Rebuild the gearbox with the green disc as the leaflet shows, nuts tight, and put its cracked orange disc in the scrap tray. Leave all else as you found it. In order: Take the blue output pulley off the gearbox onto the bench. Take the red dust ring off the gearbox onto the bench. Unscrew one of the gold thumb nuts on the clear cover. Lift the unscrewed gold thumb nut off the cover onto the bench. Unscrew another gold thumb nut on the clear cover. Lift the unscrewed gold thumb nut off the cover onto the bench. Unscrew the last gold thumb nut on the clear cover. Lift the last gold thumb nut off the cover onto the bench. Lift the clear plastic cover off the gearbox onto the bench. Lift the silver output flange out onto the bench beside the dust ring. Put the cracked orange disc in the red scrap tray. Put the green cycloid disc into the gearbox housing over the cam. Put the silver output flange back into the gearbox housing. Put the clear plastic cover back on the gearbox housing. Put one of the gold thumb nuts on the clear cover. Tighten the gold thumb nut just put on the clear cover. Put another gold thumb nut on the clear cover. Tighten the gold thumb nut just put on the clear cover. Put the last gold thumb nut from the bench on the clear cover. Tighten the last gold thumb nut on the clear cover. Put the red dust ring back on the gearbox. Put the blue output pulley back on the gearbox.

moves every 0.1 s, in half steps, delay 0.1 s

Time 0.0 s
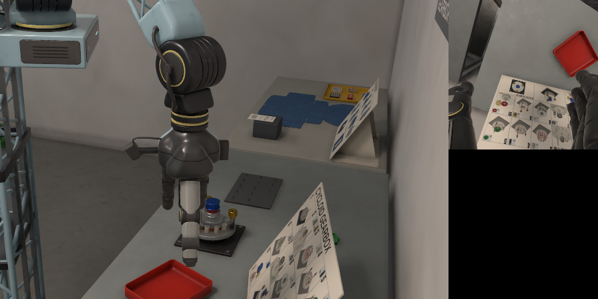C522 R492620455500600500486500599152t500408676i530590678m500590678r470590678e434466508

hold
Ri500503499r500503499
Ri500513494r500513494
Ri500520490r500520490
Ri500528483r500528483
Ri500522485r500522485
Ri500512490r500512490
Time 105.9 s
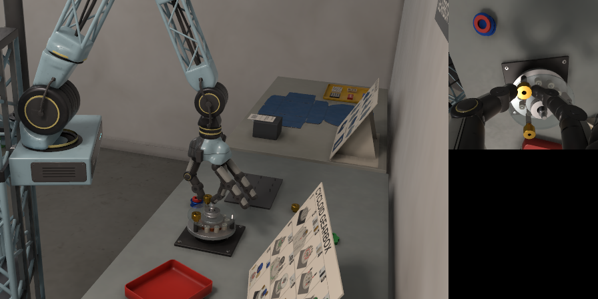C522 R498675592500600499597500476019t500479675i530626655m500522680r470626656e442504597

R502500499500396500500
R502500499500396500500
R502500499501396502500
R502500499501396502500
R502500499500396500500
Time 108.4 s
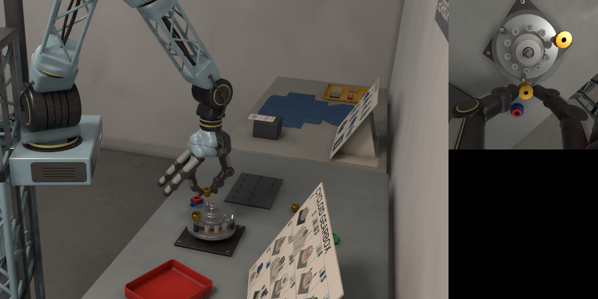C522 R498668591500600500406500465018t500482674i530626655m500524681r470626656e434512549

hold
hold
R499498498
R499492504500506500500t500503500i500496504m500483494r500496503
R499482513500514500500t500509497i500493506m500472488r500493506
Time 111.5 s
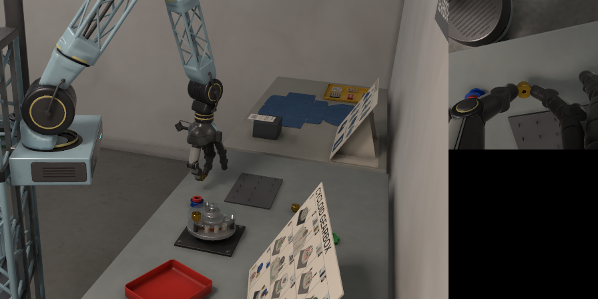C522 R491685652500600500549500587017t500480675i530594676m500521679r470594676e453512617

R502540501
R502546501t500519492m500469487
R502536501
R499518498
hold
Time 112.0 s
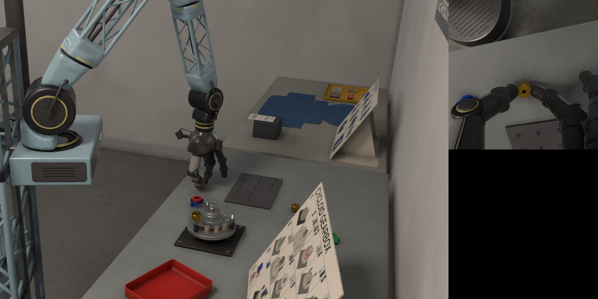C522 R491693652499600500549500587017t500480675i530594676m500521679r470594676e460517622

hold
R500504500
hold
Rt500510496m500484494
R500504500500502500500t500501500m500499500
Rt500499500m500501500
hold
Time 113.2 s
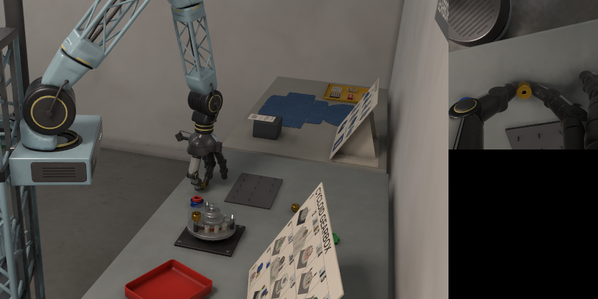C522 R491694652500600500549500587031t500473676i530602673m500528679r470602673e460517622

Rt500495500i500517490m500502498r500517490
Rt500499500i500515489m500499499r500515489
Ri500514490r500513490
Ri500510492m500499500r500510492
Rt500501500i500506495
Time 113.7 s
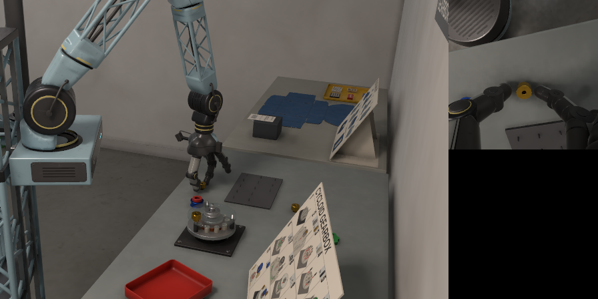C522 R491694652500600500549500587034t500470676i530623658m500528678r470623658e460517622

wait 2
Rr500501499
hold
R500490500
R500472500
R499454496500506500500
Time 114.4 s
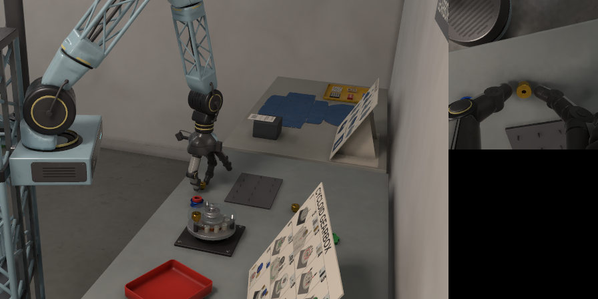C522 R491692652500600500549500587034t500470676i530624657m500527678r470625657e458516621

R499442490500520500500
R499446482500546500500
R500458471500574500500
R498474463500592500500
R501484460500600500500
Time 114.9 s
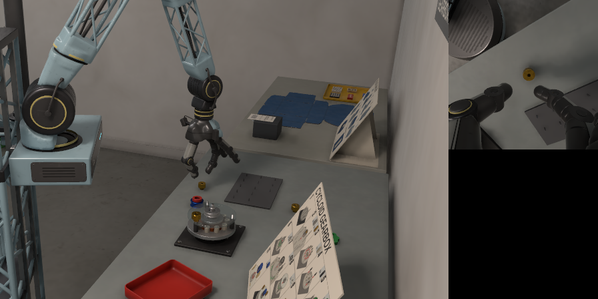C522 R491680646500600500583500555034t500470676i530625657m500527678r470625657e446508617

R500490461500600500500
R500490461501600502500
R500490461500600500500
R500490461498600501500
R500492461498598501500
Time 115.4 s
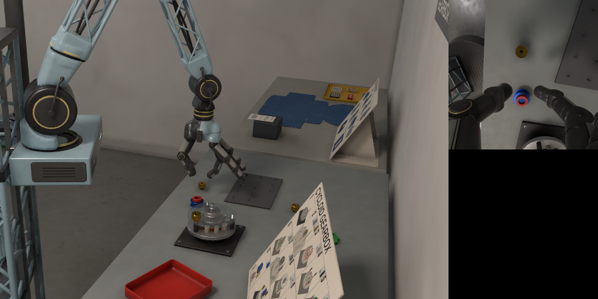C522 R491677636500600500595500470034t500470676i530625657m500527678r470625657e441505620

R500490461500598500500
R501490458500600500500
R500490461500600500500
R501492460498598501500
R501492460498598501500
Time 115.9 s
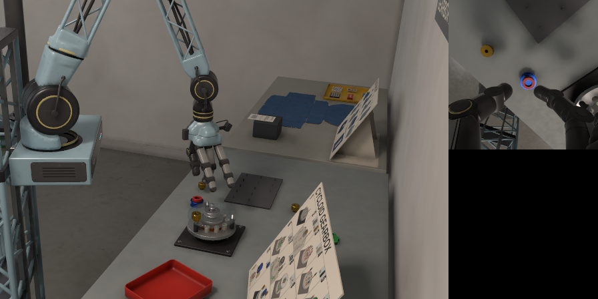C522 R491675626500600501537500407034t500470676i530625657m500527678r470625657e436504622

R500490461498600501500
R499490459500600500500
R500490454500600500500
R500488448498600501500
R499488444498598501500
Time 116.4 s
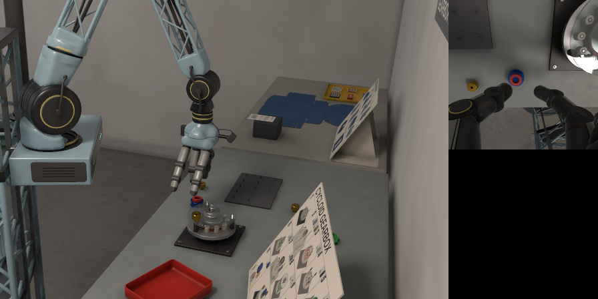C522 R491672615500600501451501413034t500470676i530625657m500527678r470625657e433503625

R500486440498598501500
R499484430500600500500e498500499
R502482423500600500500e499500498
R501480415498600501500e504502499
R501478406499598502500e509504504
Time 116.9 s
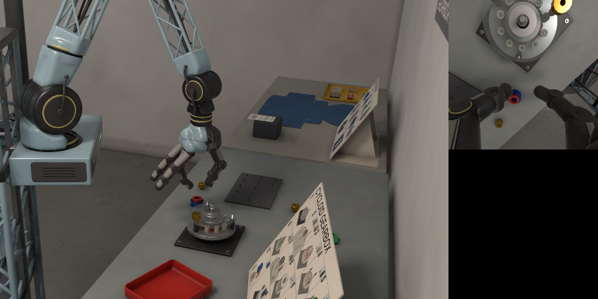C522 R491667595500600501400500491034t500470676i530625657m500527678r470625657e433503625

R500478396498598501500
R498478388498598501500
R499488397498590501500e545524519
R502508410498576501500e568538529
R501532437498552501500e574542521
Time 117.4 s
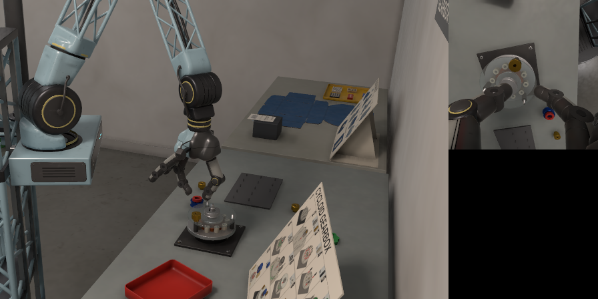C522 R491665570500600500422500563034t500470676i530625657m500527678r470625657e441507628

R501548466498526501500
R499550488500508500500
R499542498
R500528500
hold
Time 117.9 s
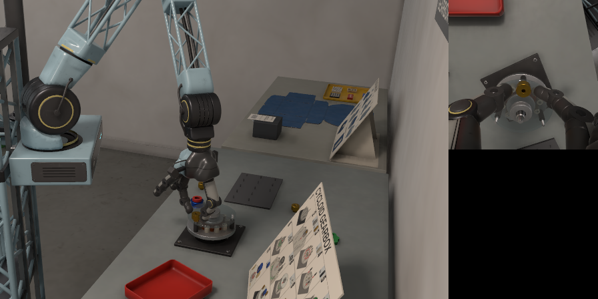C522 R491675567500600500427500568033t500470676i530625657m500527678r470625657e454514627

R498502501
hold
hold
Rt500509500i500502499m500495501r500502499
hold
Rm500495501
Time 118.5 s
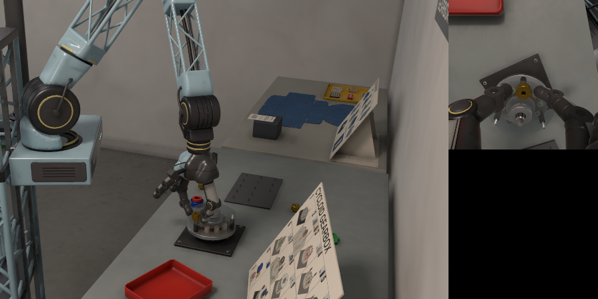C522 R491676567500600500427500568028t500474676i530626656m500525678r470626655e454514627

Rm500493500r500501499
Rt500505500m500493499r500503497
Rt500506500m500492499
Rt500508500m500492499r500502498
Rt500509498m500491498
Rt500509497m500490497
Rt500509495m500489496
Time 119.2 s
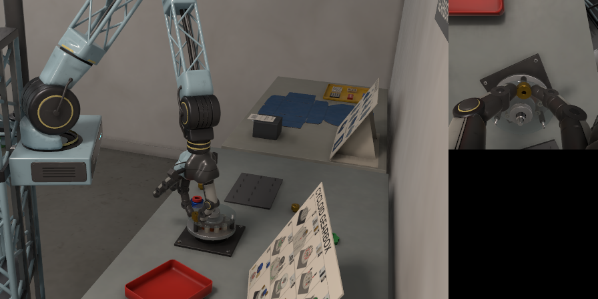C522 R491675567500600500427500568019t500479677i530626655m500521680r470627654e454514627

Rt500509494
hold
hold
R501500502500458500500
R501500502500416500500
R500498500499392498500
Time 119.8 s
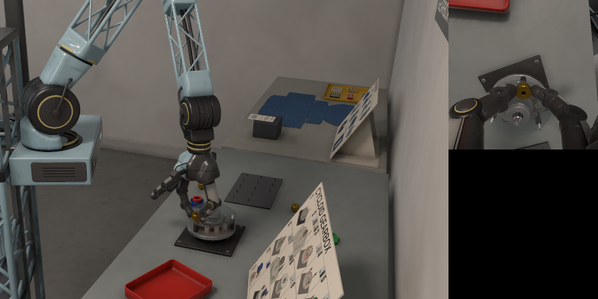C522 R491676567500600500411499546019t500478675i530626655m500520679r470627654e453513623

R500498500499392498500
R501498502499392498500
R501498502500392500500
R498498501500392500500
R498498501500394500500
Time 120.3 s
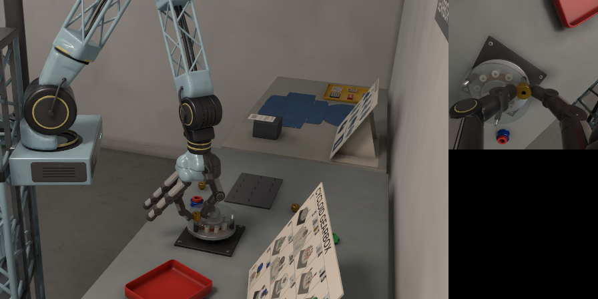C522 R491676567499600500416499446019t500478675i530626655m500521679r470627654e449508611

R498498501501394498500
R498498501501394498500
R498498501500394500500
R498498501500394500500
R500498500502394499500
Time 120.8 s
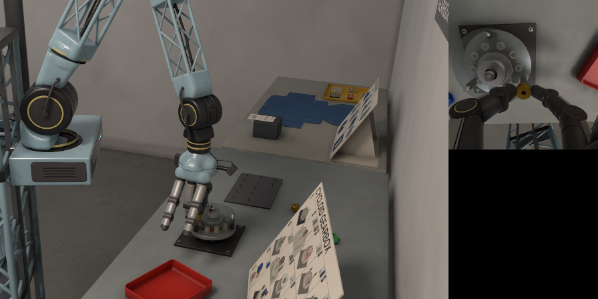C522 R491676568500600499494499400019t500479675i530626655m500521679r470627654e445505600

R499498498502394499500
R499498498500394500500
R499498498500394500500
R499498498502394499500
R499498498502394499500
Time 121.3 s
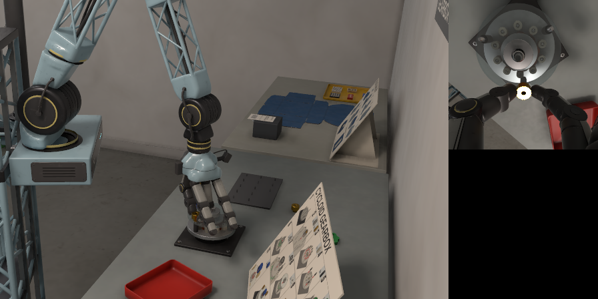C522 R491676568500600499571500429019t500478675i530626655m500521679r470627654e442504591

R499498498500394500500
R499498498500394500500
R499498498500394500500
R501498498501394502500
R501498498501394502500
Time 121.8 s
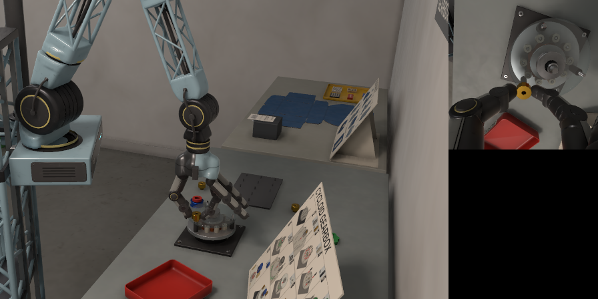C522 R491676568500600499597500525019t500478675i530626655m500521679r470627654e439504583

R501498498500394500500
R499498498502392499500
R502498499500392500500
R502498499500394500500
R500498500500394500500
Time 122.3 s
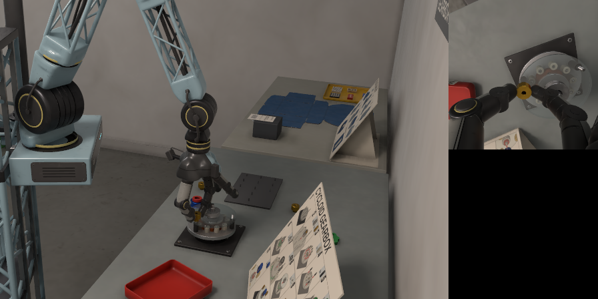C522 R491675567500600500545500589019t500478675i530626655m500521679r470627654e436504574

R500498500500394500500
R502498499500394500500
R500496500500394500500
R500498500500394500500
R500498500498394501500
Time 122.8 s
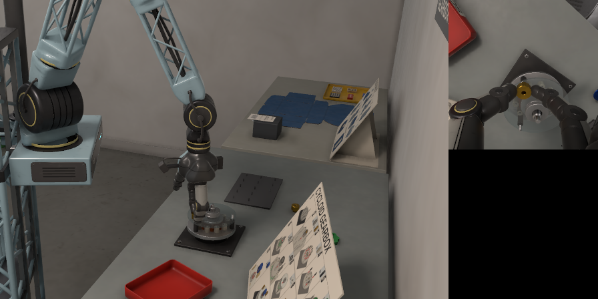C522 R491675567500600500455500589019t500479675i530626655m500521679r470627654e433506563

R500498500498394501500
R500498500500394500500e482512449
R500498500500394500500
R500498500500394500500
R498498501500400500500
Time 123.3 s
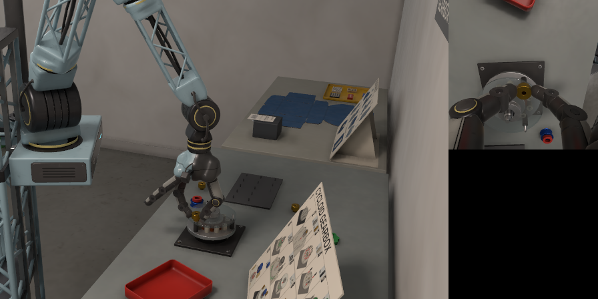C522 R492675567500600500401500516019t500479675i530626655m500521680r470627654e430510551

R500498500502436499500
R498498501502474499500
R498498501
hold
hold
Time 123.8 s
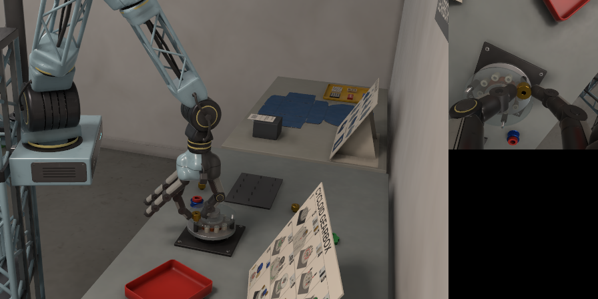C522 R492675567500600500401500486019t500479675i530626655m500521679r470627654e428511547

Rt500500501m500495499e496498499
R498496501499508498500t500501500m500500501r500501500e495500497
R498494501499544498500t500499500m500501500e498492515
R500496500500582500500
R500496500500604500500t500500499m500501499
R500498500500606500500t500499499m500502499
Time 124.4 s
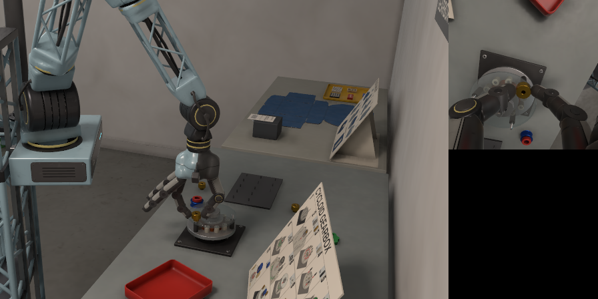C522 R491675568500600500403500524023t500476676i530626655m500522680r470628654e429509552

R500498500500606500500t500495499m500505499r500500501
R500500500501606502500t500493500i500499501m500507499r500498502
R500500500500608500500t500494501m500504500
R499500498500606500500t500497501m500501500r500497503
R500498500500606500500t500500501i500499501
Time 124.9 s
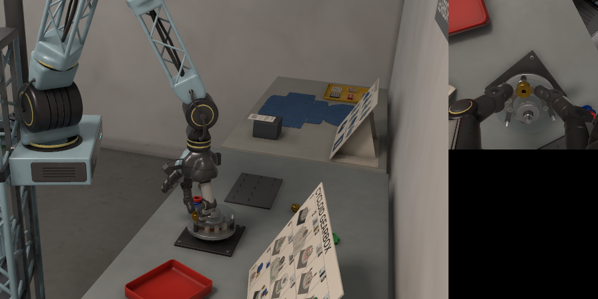C522 R491675567500600500463500593035t500471675i530626656m500528679r470624657e432506564

R500498500501606502500m500499499
R500500500501606502500
R498500501500606500500
R498500501498606501500
R498498501500606500500
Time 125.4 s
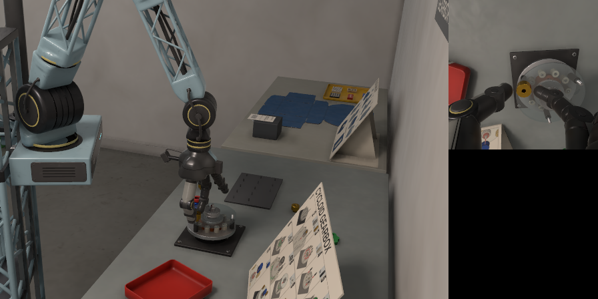C522 R491674567500600500553500585033t500471676i530625657m500527678r470625657e435504574

R501500502500606500500
R500500500500606500500
R500500500500606500500
R501498502500606500500
R500500500500606500500
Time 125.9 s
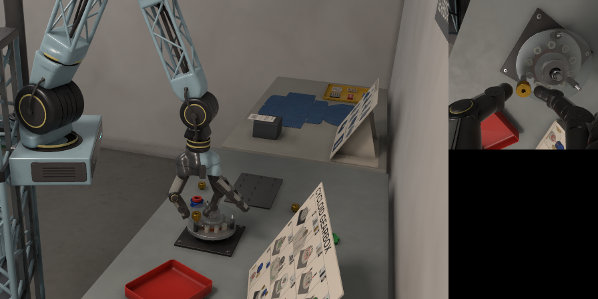C522 R491674567500600500600500507033t500471676i530625657m500527678r470625657e438503582

R501500502501606502500
R500500500501606502500
R500500500500606500500
R500500500498606501500
R501500502498606501500
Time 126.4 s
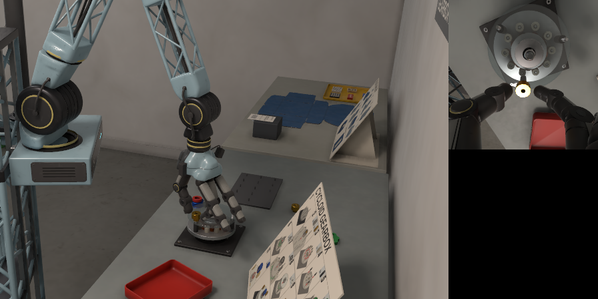C522 R491674567500600500564500424033t500471676i530625657m500527678r470625657e440504591

R501500502500606500500
R500500500500606500500
R500500500500606500500
R500500500498606501500
R498500501498606501500
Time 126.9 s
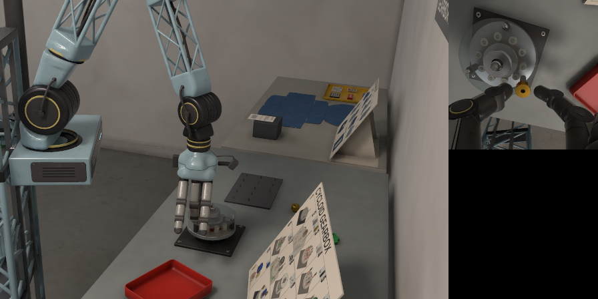C522 R491674567500600500476500403033t500471676i530625657m500527678r470625657e443505600

R500500500500606500500
R502500499500606500500
R502502499500606500500e514510536
R501502502500606500500
R498500501500606500500
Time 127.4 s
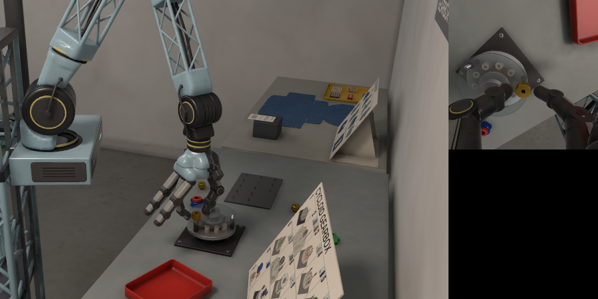C522 R492674567500600500407500462033t500471676i530625657m500527678r470625657e447507610

R500500500501606502500
R500502500501606502500
R502504499500606500500
R499504498498598501500
R500502500498564501500
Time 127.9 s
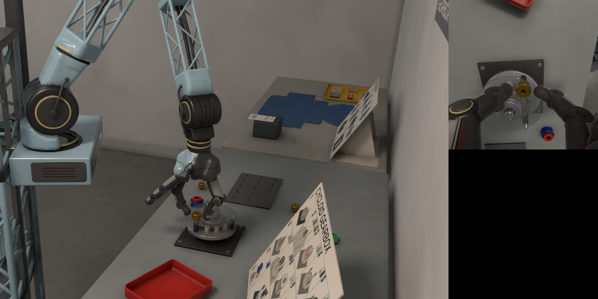C522 R492675567500600500415500553033t500471676i530625657m500527678r470625657e452512622

R500500500
hold
hold
hold
R500500500500500500500t500508500i500501499m500495501r500503497
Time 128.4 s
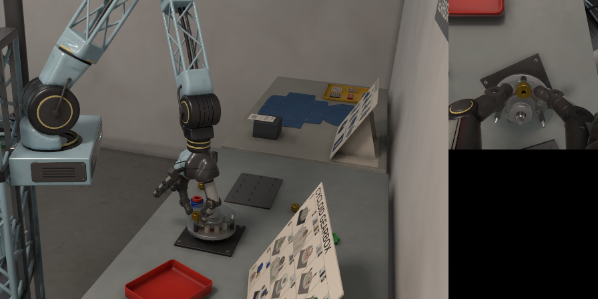C522 R491675567500600500426500568033t500471676i530625657m500527678r470625657e452512624

hold
R500500500m500495501
Ri500501499m500493500r500503497
Rt500504499m500493499
Rt500506499m500492499
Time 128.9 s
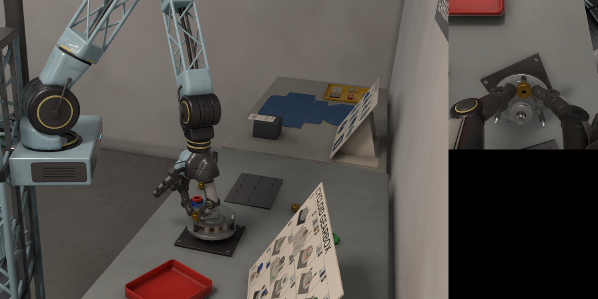C522 R491675567500600500426500568021t500477676i530626656m500521679r470627655e452512624

Rt500507499m500492499
Rt500509498m500491498
Rt500509497m500489497
Rt500510496
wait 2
R498500501500458500500
R498500501500416500500
R500500500500394500500
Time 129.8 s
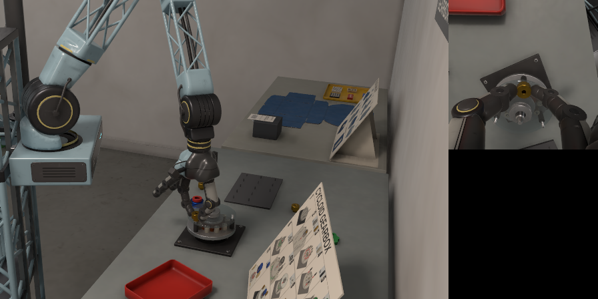C522 R491675567500600500411500546019t500479676i530626655m500521680r470627655e451511620

R501500502500392500500
R501500502500392500500
R500500500500392500500
R500500500502392499500
R500500500502392499500
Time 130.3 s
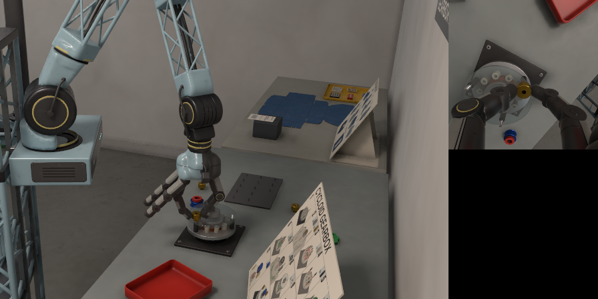C522 R492675567499600500407499463019t500479676i530626655m500521680r470627655e447507609

R500500500499394498500
R498500501499394498500
R499500498500394500500
R499500498502394499500
R499500498502394499500
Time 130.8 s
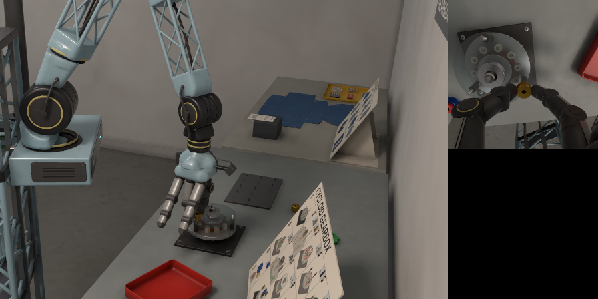C522 R492675568500600499475499403019t500479676i530626655m500521680r470627655e443505599

R499500498502394499500
R499500498500394500500
R499500498500394500500
R499500498500394500500
R501500498502394499500
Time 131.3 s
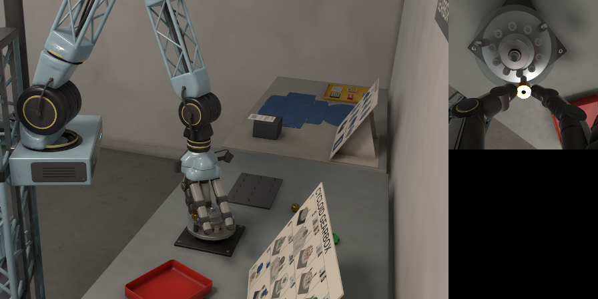C522 R491675568500600499564500423019t500479676i530626655m500521680r470627655e440504590

R501500498502394499500
R501500498500394500500e488500458
R502500499500394500500
R502500499500394500500
R502500499502394499500
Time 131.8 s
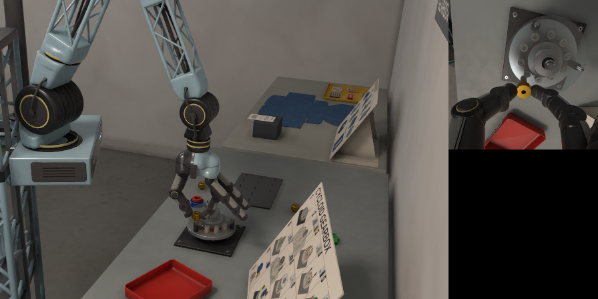C522 R491675567500600500600500506019t500479676i530626655m500521680r470627655e437504581

R502500499500392500500
R501500498500392500500
R502500499501394502500
R502500499501394502500
R502502499500394500500
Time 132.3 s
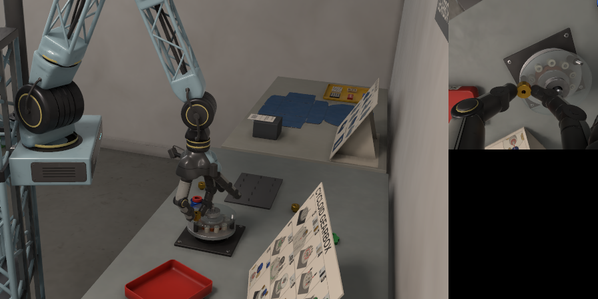C522 R491675567500600500554500584019t500479676i530626655m500521680r470627655e435505571

R500500500500394500500
R500500500500394500500
R502500499500394500500
R500500500500394500500
R500502500500394500500
